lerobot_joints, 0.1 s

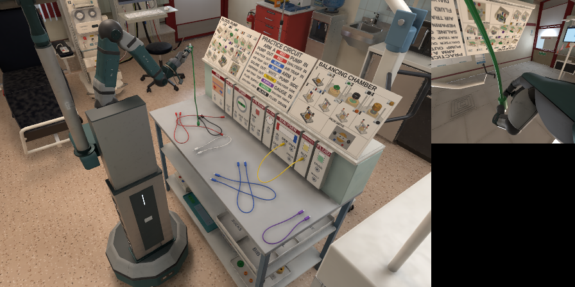R joints 84 11 140 -95 -125, 70 -495 1429, -45 -50 74, 72 -69 -3, 5, tips 18 32 107, 19 59 108, 7 45 62. Torso joints 771. Base. Camera -1176 257 1978, 62 -45 -64, -59 -81 0
{"j1.pos": 84.3, "j2.pos": 10.7, "j3.pos": 139.8, "j4.pos": -95.3, "j5.pos": -125.2, "grip.pos": 5, "thumb_x.pos": 18.2, "thumb_y.pos": 32.0, "thumb_z.pos": 106.7, "index_x.pos": 19.2, "index_y.pos": 59.2, "index_z.pos": 108.1, "middle_x.pos": 6.5, "middle_y.pos": 45.5, "middle_z.pos": 62.4, "t1.pos": 771.5, "forward.pos": 0.0, "left.pos": 0.0, "turn_left.pos": 0.0}

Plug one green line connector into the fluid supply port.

{"j1.pos": 84.4, "j2.pos": 10.7, "j3.pos": 139.8, "j4.pos": -95.3, "j5.pos": -125.2, "grip.pos": 0, "thumb_x.pos": 17.9, "thumb_y.pos": 36.4, "thumb_z.pos": 104.4, "index_x.pos": 20.5, "index_y.pos": 49.1, "index_z.pos": 102.2, "middle_x.pos": 6.6, "middle_y.pos": 45.4, "middle_z.pos": 62.5, "t1.pos": 771.5, "forward.pos": -7.9, "left.pos": 0.0, "turn_left.pos": -0.2}
